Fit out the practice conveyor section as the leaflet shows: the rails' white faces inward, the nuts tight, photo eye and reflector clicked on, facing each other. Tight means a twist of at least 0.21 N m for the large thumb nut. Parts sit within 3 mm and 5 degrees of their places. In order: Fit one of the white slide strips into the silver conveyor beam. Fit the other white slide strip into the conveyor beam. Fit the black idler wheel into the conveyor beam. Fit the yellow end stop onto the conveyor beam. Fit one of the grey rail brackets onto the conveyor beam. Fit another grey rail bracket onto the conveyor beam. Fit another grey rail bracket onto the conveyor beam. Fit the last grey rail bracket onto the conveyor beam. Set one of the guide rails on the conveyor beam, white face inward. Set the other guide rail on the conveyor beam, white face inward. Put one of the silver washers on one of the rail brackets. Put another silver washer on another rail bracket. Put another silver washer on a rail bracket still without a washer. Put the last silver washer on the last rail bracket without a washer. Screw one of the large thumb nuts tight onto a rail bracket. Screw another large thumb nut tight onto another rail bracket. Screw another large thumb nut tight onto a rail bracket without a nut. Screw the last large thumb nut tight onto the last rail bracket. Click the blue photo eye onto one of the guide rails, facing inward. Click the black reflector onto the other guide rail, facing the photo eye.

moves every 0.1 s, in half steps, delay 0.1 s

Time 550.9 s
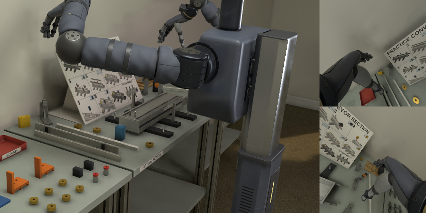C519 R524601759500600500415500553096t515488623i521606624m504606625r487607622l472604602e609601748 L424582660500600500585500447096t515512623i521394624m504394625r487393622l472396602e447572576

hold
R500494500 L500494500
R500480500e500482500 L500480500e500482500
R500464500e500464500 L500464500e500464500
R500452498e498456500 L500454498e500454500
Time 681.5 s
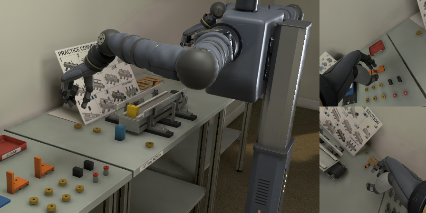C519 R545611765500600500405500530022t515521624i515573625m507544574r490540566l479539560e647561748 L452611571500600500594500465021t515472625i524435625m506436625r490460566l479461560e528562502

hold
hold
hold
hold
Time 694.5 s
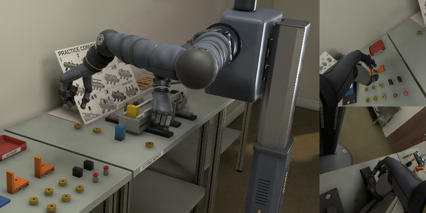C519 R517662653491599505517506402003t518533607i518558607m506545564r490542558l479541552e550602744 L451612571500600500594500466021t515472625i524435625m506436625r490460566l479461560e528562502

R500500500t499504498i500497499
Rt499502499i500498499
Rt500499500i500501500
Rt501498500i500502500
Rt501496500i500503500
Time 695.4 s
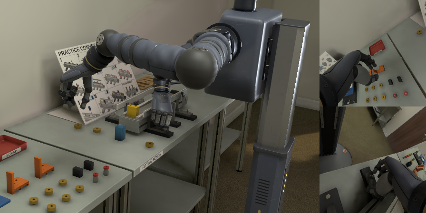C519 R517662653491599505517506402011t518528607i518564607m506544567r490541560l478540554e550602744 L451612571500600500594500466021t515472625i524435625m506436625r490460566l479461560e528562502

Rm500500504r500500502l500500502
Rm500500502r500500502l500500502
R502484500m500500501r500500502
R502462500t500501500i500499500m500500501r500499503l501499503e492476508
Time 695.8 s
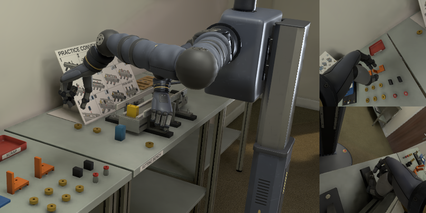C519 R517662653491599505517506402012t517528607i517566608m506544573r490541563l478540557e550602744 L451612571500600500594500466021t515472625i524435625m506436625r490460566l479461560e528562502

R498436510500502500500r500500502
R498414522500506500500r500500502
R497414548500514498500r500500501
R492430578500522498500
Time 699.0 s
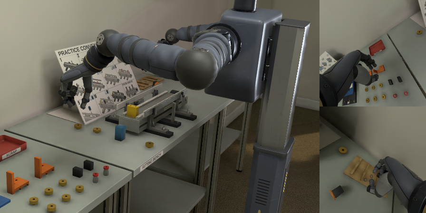C519 R502652808500600499411501545010t517529607i517565608m506544574r490540566l479539560e593583765 L451612571500600500594500466021t515472625i524435625m506436625r490460566l479461560e528562502

R500530502
hold
hold
R500512498
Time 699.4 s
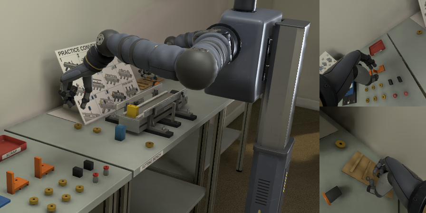C519 R502660809500600500411500546010t517529607i517565608m506544574r490540566l479539560e591586765 L451612571500600500594500466021t515472625i524435625m506436625r490460566l479461560e528562502

R502524500500500502500
R502528500
R502524500
R500518498
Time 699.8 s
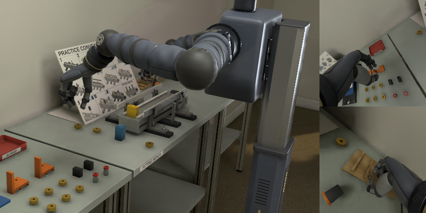C519 R502664809500600500411500546010t517529607i517565608m506544574r490540566l479539560e590588764 L451612571500600500594500466021t515472625i524435625m506436625r490460566l479461560e528562502

R500512500
R500506500
hold
Rt500504500i500496501
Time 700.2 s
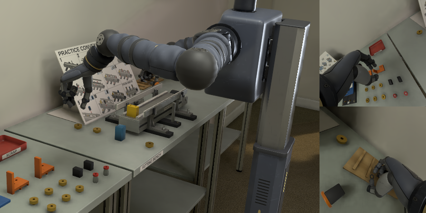C519 R502666809499600500411499546010t517529607i518565607m506544574r490540566l479539560e589589764 L451612571500600500594500466021t515472625i524435625m506436625r490460566l479461560e528562502

hold
Rt500504500i500495500
Rt500503500i500495500
Ri500495500
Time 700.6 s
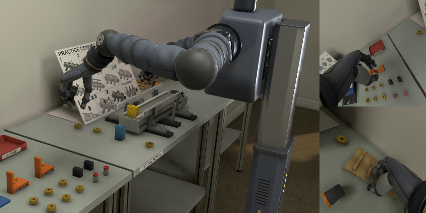C519 R502666809499600500411499546004t517533607i518561608m506544574r490540566l479539560e589589764 L451612571500600500594500466021t515472625i524435625m506436625r490460566l479461560e528562502

R502504500t500502500i500495500
Rt500499499i500499499
Rt501501498i501497498m500500498r500500498l500500498
Rt501502498m500500497r500500497
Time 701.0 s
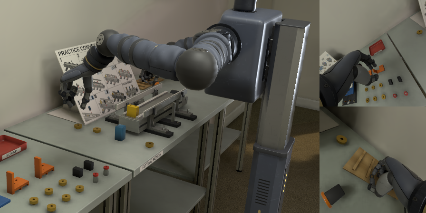C519 R502666809499600500411499546003t517533607i518558608m506544574r490540566l479539560e589589764 L451612571500600500594500466021t515472625i524435625m506436625r490460566l479461560e528562502

Rt501504498i501496499m500500497l501500497
Rm500500497r500500497
Rm500500497r500500497l501501497
Rm500500497
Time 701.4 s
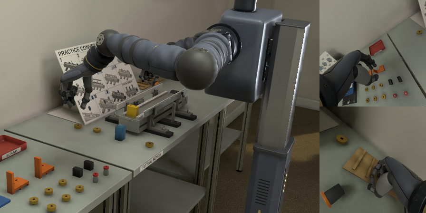C519 R502666809499600500411499546003t518533606i519559608m506544570r490540562l479539557e589589764 L451612571500600500594500466021t515472625i524435625m506436625r490460566l479461560e528562502

Rm500500497r500500497l500500498
Rm500500497l500500498
hold
Rm500501498r500501498
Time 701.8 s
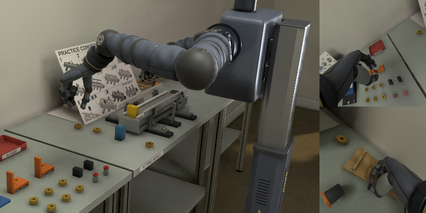C519 R502666809499600500411499546003t518533606i519559608m506544567r490540560l479540554e589589764 L451612571500600500594500466021t515472625i524435625m506436625r490460566l479461560e528562502

Rl500501499
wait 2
R500496498r499501499
R500488498
R500482500e502486504
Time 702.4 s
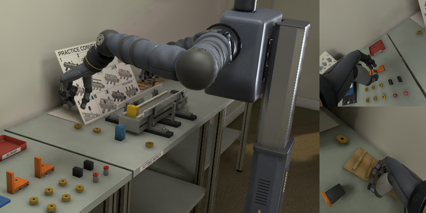C519 R502666809499600500411500546003t518533606i519559608m506545565r490542557l478541552e589589764 L451612571500600500594500466021t515472625i524435625m506436625r490460566l479461560e528562502

R502478500e506480504
R502464492500498500500t500501499i500497498r500501501e514480506
R506452482500494500500m500499501r500500502l501500501
R517442456500482500500m500499502
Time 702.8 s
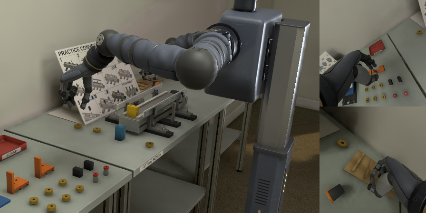C519 R502659808499600500411500545003t518533606i518559608m506545565r490542558l478541552e591585765 L451612571500600500594500466021t515472625i524435625m506436625r490460566l479461560e528562502

R530442429500470498500r500499502l500499502
R538452411500458498500m500500502
R540464403500450498500
R540476401500444496500
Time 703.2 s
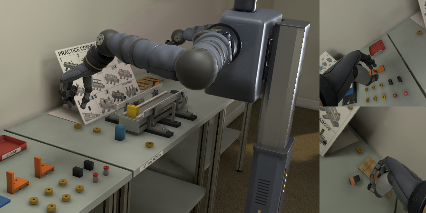C519 R509648792500600501402500522003t518533606i518559608m506544567r490541560l478540554e604579765 L451612571500600500594500466021t515472625i524435625m506436625r490460566l479461560e528562502

R538482403500440498500t500502499i501496498
R538486403500438498500m500500499r500501499l501501499
R538486405500436498500r500501498
R538486405500434498500t500503499m500501498l501501498
